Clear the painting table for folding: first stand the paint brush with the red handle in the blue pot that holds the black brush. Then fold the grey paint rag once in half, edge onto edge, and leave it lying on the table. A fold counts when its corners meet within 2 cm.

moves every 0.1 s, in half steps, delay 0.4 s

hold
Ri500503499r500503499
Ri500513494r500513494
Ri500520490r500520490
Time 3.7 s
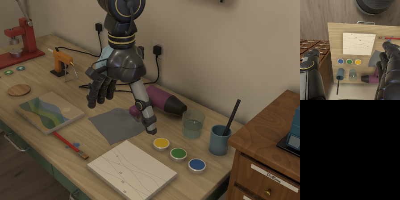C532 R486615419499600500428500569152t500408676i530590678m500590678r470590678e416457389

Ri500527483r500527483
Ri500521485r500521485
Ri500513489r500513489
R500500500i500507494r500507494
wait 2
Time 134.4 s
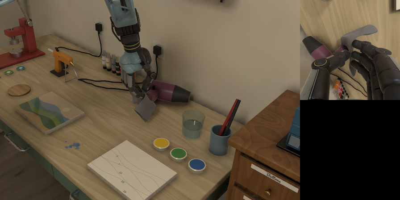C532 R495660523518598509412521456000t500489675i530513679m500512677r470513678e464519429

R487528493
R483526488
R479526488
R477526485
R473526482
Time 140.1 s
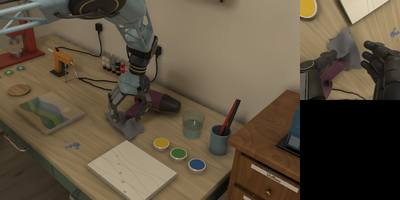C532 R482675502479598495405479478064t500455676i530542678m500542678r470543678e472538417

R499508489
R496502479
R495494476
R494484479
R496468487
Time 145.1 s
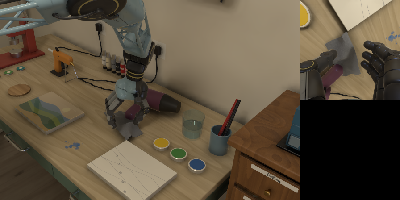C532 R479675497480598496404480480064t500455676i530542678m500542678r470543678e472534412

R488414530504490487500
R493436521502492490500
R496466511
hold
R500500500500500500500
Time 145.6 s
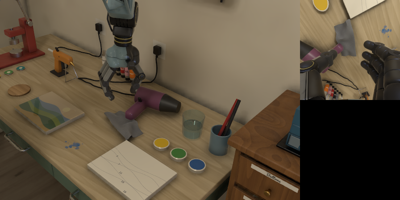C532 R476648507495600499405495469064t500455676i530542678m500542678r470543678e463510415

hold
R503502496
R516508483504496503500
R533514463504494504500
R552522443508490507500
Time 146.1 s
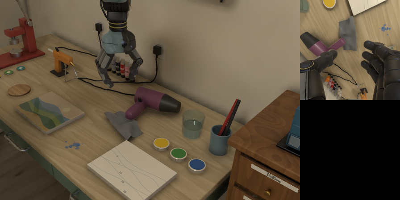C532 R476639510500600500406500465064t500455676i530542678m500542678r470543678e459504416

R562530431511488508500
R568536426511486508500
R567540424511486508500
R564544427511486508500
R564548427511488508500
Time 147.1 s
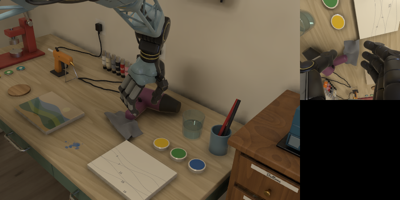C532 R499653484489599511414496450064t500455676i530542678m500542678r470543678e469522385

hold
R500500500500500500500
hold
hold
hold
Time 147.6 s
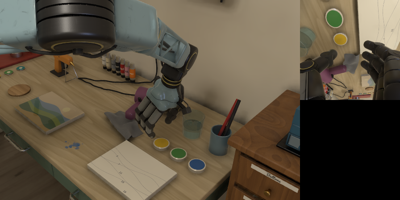C532 R510663472482597517418495443064t500455676i530542678m500543678r470543678e472538373

hold
hold
hold
hold
hold
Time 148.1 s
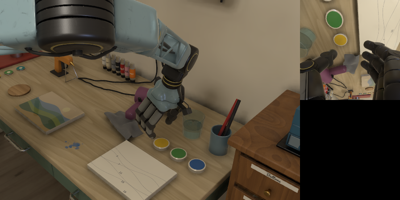C532 R510663471482597517418495443064t500455676i530542678m500542678r470543678e472538373

hold
hold
hold
hold
hold
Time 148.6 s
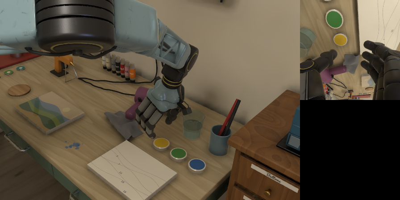C532 R510663471482597517418495443064t500455676i530542678m500542678r470543678e472538373

done
